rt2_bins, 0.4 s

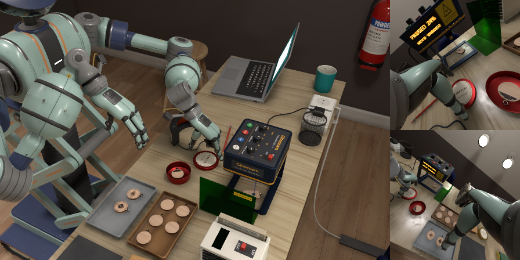R 490 -160 247, 0 0 -100, 100 0 0, 96, tips 15 -12 123, 21 106 124, 4 106 125, -13 107 122. L 620 70 42, 0 0 -100, -100 0 0, 70, tips 15 12 123, 16 -101 125, 7 -44 74, -10 -41 66. Camera 980 -737 862, -34 69 -63, 89 45 0

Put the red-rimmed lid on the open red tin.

0 128 128 128 128 128 128 0 128 128 128 128 128 128 128 128 128 128 128 128 129 128 111 128 128 128 69 128 128 128 128 128 128 128 128 128 128 128 128
